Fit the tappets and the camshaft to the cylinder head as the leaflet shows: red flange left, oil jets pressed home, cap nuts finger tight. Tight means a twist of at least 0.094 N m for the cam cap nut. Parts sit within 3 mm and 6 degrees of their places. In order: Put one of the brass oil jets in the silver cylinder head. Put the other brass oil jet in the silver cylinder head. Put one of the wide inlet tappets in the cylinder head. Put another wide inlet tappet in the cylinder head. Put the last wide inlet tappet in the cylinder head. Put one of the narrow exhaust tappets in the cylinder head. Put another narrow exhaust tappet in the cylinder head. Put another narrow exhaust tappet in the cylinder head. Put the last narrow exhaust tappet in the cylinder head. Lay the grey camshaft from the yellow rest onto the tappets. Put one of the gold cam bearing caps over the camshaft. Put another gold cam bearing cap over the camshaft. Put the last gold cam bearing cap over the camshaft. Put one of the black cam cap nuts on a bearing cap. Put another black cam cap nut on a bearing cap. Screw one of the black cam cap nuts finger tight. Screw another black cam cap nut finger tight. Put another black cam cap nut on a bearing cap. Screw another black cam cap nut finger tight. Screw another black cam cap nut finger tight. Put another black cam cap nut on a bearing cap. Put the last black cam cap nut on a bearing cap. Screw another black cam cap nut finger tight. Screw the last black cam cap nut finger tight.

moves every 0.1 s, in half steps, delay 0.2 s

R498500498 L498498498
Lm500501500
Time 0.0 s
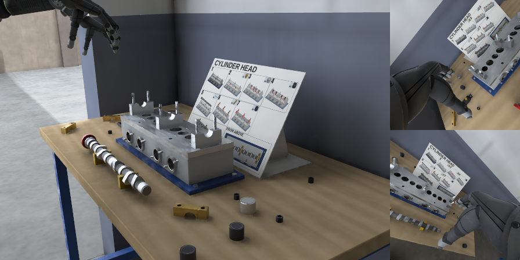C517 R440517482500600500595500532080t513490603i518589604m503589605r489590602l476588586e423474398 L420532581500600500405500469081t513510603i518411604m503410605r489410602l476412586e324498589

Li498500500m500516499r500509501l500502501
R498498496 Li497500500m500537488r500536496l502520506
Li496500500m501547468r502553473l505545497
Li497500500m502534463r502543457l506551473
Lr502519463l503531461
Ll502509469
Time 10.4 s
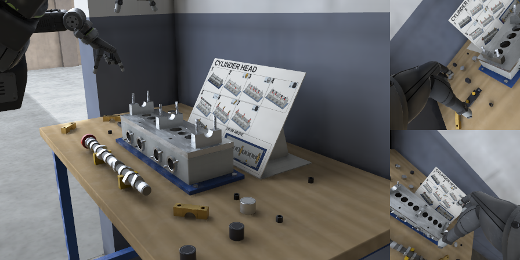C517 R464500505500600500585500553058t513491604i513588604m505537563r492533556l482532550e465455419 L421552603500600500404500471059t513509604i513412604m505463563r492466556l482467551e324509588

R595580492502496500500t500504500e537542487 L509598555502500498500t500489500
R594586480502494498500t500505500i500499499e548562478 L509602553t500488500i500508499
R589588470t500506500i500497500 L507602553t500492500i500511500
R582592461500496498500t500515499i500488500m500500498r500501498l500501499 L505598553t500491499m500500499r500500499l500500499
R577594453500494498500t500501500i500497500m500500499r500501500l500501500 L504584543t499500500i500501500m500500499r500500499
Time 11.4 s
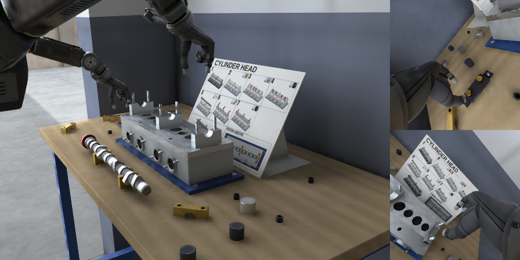C517 R501539495499600500581501559035t513507605i513572605m505537562r492534556l482533550e478477407 L424589624500600500404500471019t513483604i513441605m505464562r492467555l482467550e337517592

R553594426500494498500e497580440
R549594424500494500500
R547592422e487568449 Lt500501500i500499500
R545590420500496500500
R542588415500496498500
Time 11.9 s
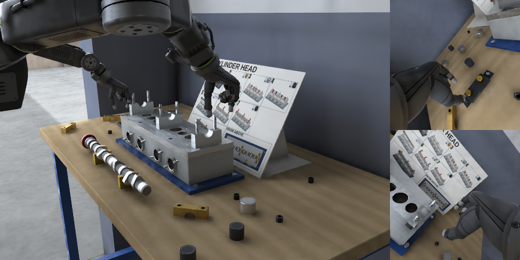C517 R513561479499600500578501563036t513506605i513573605m505537562r492534556l482533550e479495394 L424589624500600500404500471021t513484604i512438605m505464563r492466555l482467550e337517592

R540586413500494498500e479546462
R538584411e479542464
R536580411500496500500e481532470
R529570422500496500500e486522481
R519556439500496498500e489522487
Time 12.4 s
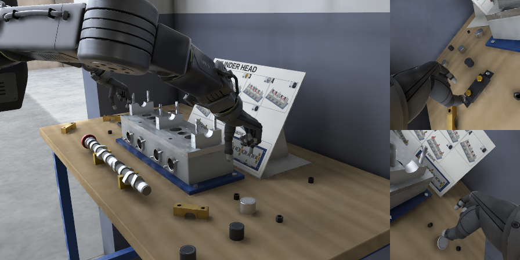C517 R523581460499600500576501565036t513506605i513573605m505537562r492534556l482533550e474507384 L424589624500600500404500471021t513484604i513438605m505464563r492466555l482467550e337518592

R511534465e493520493
Re498510498
hold
L498500498
hold
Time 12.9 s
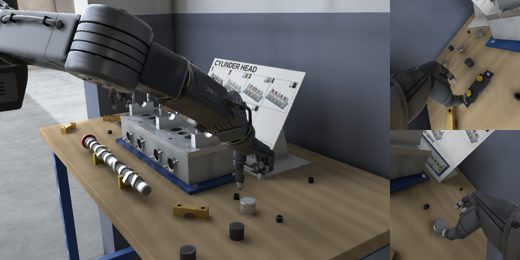C517 R527591450500600500574500567036t513506605i513573605m505537562r492534556l482533550e471511380 L424589624500600500404500471021t513484604i513438605m505464563r492466555l482467550e337518592

hold
hold
R496498498
hold
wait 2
L500518498
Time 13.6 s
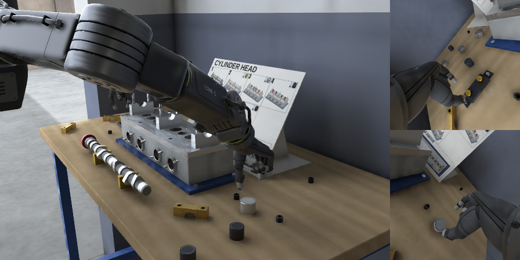C517 R527591450500600500574500567036t513506605i513573605m505537562r492534556l482533550e471511380 L424589624500600500404500471021t513484604i513438605m505464563r492466555l482467550e337517592

L500540498
L500554498
L500556498t500497500i500502500
L498546498t500495500i500504500
L498532498i500504500
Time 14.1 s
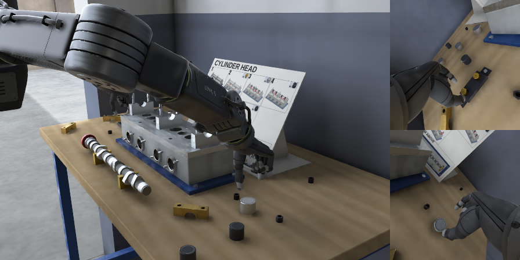C517 R527591450500600500574500567036t513506605i513573605m505537562r492534556l482533550e471511380 L424596624500600500404500471021t513484604i513438605m505464563r492466555l482467550e339520592

L498516500500500500500t500496500i500504500
L498506500t500496500i500504500
Li500504500
Lt500496500i500504500
Li500504500
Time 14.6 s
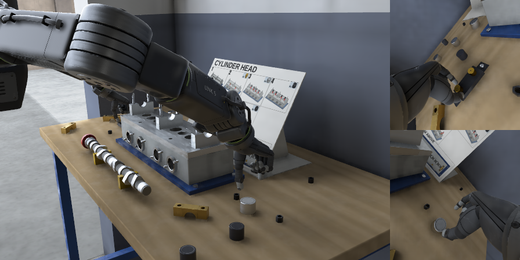C517 R527591450500600500574500567036t513506605i513573605m505537562r492534556l482533550e471511380 L424602624500600500404500471011t513477604i513443605m505464562r492466555l482467550e342522592

Lt500497500i500504500
Lt500496500i500505500
Lt500496500i501505500
Lt500495498i501505498
Lt501486495i502514494m500500498r500500498l500500498
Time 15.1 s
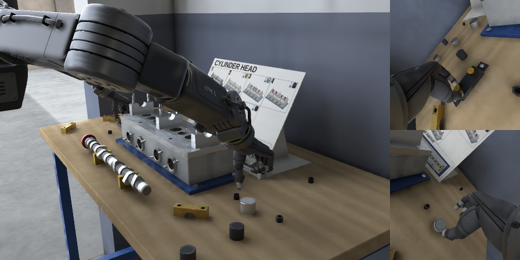C517 R527591450500600500574500567036t513506605i513573605m505537562r492534556l482533550e471511380 L424602624500600500404500471005t513474605i513448606m505464562r492466555l482467550e342522592

L498500500t503477490i504522489m500500497l501500498
Lt503476490i504522490r500500498
Li504522490m500500497r500500498l501500498
Lm500500497r500500498
Lr500500498l500500498
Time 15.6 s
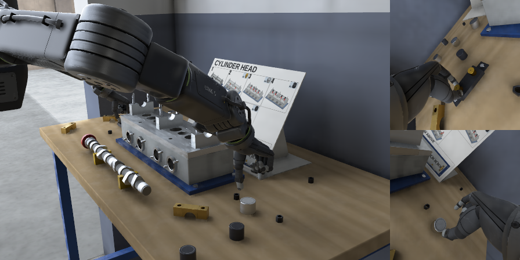C517 R527591450500600500574500567036t513506605i513573605m505537562r492534556l482533550e471511380 L424602624500600500404500471003t513472604i514450605m505464560r492466553l483467548e342522592

Lm500500497r500500498l500500498
L498488498
L498468496m500500497r500500498l500499498
L496452480
L492448453t504477490m500499498r500500498
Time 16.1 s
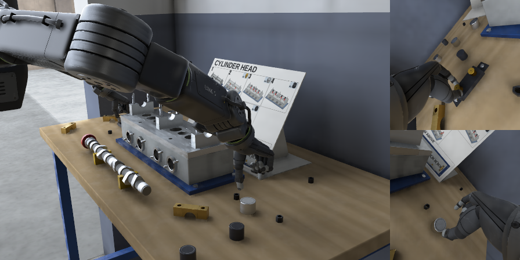C517 R527591450500600500574500567036t513506605i513573605m505537562r492534556l482533550e471511380 L424601624500600500404500471003t512472604i514450605m505464555r492466550l482467545e342522592

L489452425
L487456400
L490458385r500499499l500499499
L495460379
L501462378
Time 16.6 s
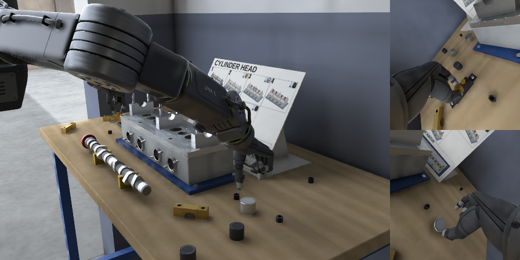C517 R527590450500600500574500567036t513506605i513573605m505537562r492534556l482533550e471511380 L422590610500600501404500471003t513472604i514450605m505463553r492466548l482466544e333517591

L505462378
L513462379r499499499
L521462379
L531464382e555514515
L540464385e577516519
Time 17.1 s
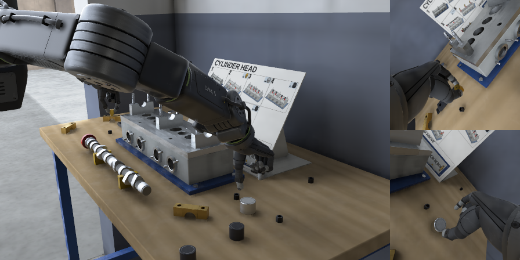C517 R527591450500600500574500567036t513506605i513573605m505537562r492534556l482533550e471511380 L424582583500600501404500470003t513472604i514450605m505463553r491465547l482465543e330516590

L554466392
L567470400t505478490r500499500
R498498500 L580476411
L593484424
L591494444
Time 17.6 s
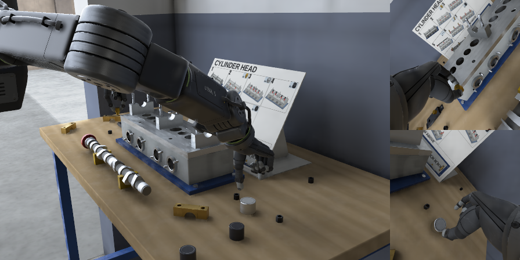C517 R527591450500600500574500567036t513506605i513573605m505537562r492534556l482533550e471512380 L436574558500600500404500471003t514472604i514449605m505463553r491464547l482465543e348520593

L577506465
L552510483e559506487
L525508494e529502493
hold
hold
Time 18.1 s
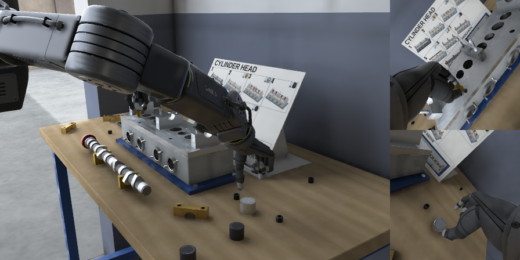C517 R527591450500600500574500567036t513506605i513573605m505537562r492534556l482533550e471511380 L453574548499600500404499471003t515471604i514449605m505463553r491464547l482465543e372525591

hold
L498500502
L498504502
L496512504t502479491i504524489
L494518503
L496516504
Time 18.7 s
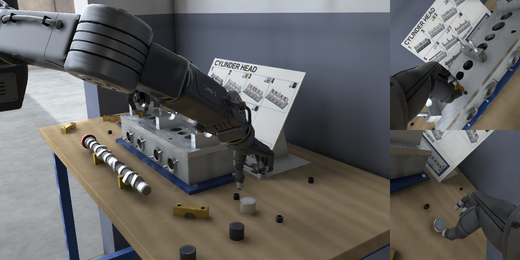C517 R527591450500600500574500567036t513506605i513573605m505537562r492534556l482533550e471511380 L454575548500600500404500471003t515471604i514449605m505463553r491464547l482465543e373525591

L496514502
L498512500
L498510500
hold
hold
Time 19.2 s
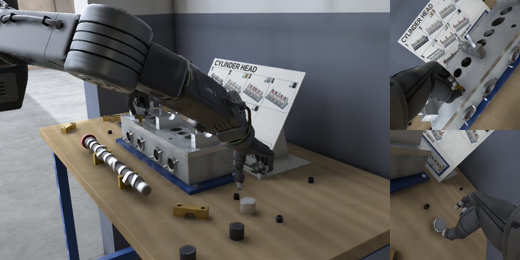C517 R527590450500600500574500567036t513506605i513573605m505537562r492534556l482533550e471511380 L453578549500600500404500471003t515472604i513450605m505463553r491464547l482465543e373527591

Lt500478491
hold
hold
L498504500
L498508500
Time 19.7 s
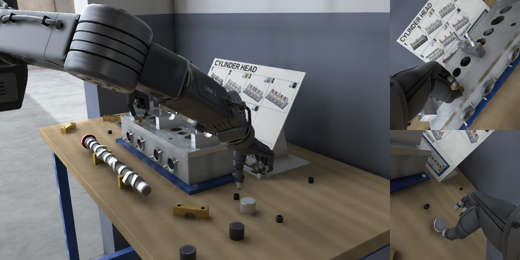C517 R527591450500600500574500567036t513506605i513573605m505537562r492534556l482533550e471511380 L453579549500600500404500471003t515472604i513450605m505463553r491464547l482465543e373528591

L498510500
L498510502
L498510502
L498508502
L500504502
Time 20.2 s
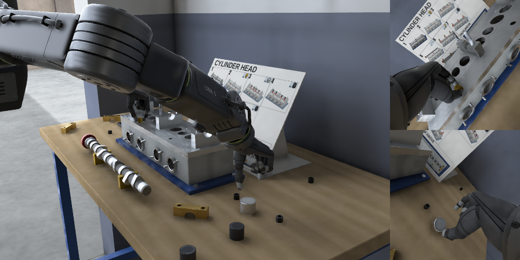C517 R527590450500600500574500567036t513506605i513573605m505537562r492534556l482533550e471511380 L453580548500600500404500471004t515473604i513451605m505463553r491464547l482465543e373528590

L500500502
L498498502
L498496502
L498496502
L498496502
